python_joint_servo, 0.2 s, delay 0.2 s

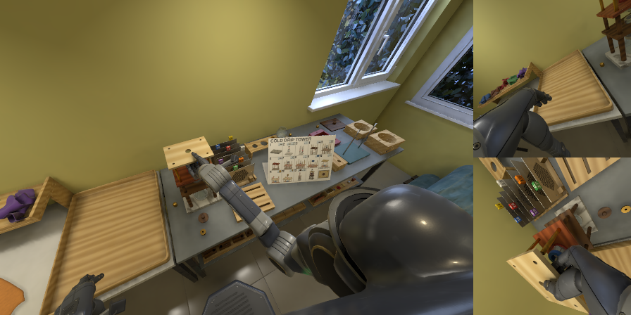R joints 2 17 -24 98 -7 -56 -171, 612 -80 377, 96 25 10, 12 -7 -99, 4, tips 16 34 124, 21 55 126, 4 53 125, -12 54 120, -27 51 109. L joints 69 -40 -16 133 21 -62 -48, 298 297 254, 12 3 -99, -95 -28 -13, 96, tips 15 12 123, 21 -106 124, 4 -106 125, -13 -107 122, -28 -104 102. Torso joints 760. Base. Head -26 46. Camera 105 -35 862, 63 -30 -72, -44 -90 0
right.servo_j([0.030, 0.304, -0.416, 1.713, -0.115, -0.986, -2.991])
right.gripper.move(0.004)
right.move_thumb(0.016, 0.034, 0.124)
right.move_index(0.021, 0.055, 0.126)
right.move_middle(0.004, 0.053, 0.125)
right.move_ring(-0.012, 0.054, 0.120)
right.move_little(-0.027, 0.051, 0.109)
left.servo_j([1.212, -0.695, -0.280, 2.324, 0.374, -1.082, -0.839])
left.gripper.move(0.096)
left.move_thumb(0.015, 0.012, 0.123)
left.move_index(0.021, -0.106, 0.124)
left.move_middle(0.004, -0.106, 0.125)
left.move_ring(-0.013, -0.107, 0.122)
left.move_little(-0.028, -0.104, 0.102)
torso.move(0.760)
base.move(0.000, 0.000, 0.000)
head.move(-0.450, 0.798)

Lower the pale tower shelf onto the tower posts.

right.servo_j([0.033, 0.282, -0.419, 1.693, -0.126, -0.944, -2.985])
right.gripper.move(0.000)
right.move_thumb(0.017, 0.056, 0.116)
right.move_index(0.021, 0.045, 0.122)
right.move_middle(0.005, 0.043, 0.121)
left.servo_j([1.212, -0.695, -0.280, 2.324, 0.375, -1.082, -0.840])
